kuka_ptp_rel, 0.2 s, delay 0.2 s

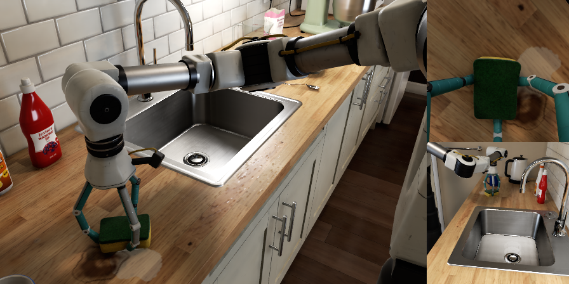R joints 63 20 -70 87 -117 98 143, 496 24 13, 0 0 -100, -15 99 0, 62, tips 0 -41 199, 26 16 200, -35 20 199. Torso joints 456. Camera 103 406 557, 38 -75 -53, -89 -46 0

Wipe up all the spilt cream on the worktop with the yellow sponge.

PTP_REL {A1 0.05, A2 0.13, A3 0.05, A4 -0.16, A5 0.04, A6 -0.04, A7 -0.28}
GRIP(44.1)
SET_thumb({thumb_x 0.0, thumb_y 1.8, thumb_z -0.9})
SET_index({index_x -1.0, index_y -0.5, index_z -0.9})
SET_middle({middle_x 0.9, middle_y 0.0, middle_z -0.7})
